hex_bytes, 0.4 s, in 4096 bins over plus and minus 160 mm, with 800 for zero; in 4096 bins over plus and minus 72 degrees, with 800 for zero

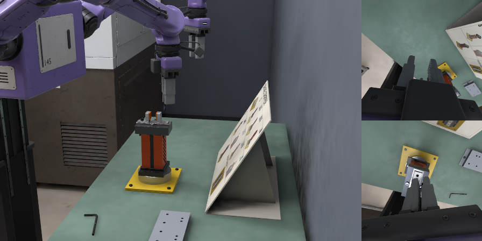R -33 333 1211, 0 100 0, 31 0 -95, 8. L 55 262 1532, 0 100 0, 50 0 -87, 28. Base. Camera 593, 0 31 95, 100 0 0

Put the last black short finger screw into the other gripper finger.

8107CF8E7800800800FEF800800800800800800B37800800800
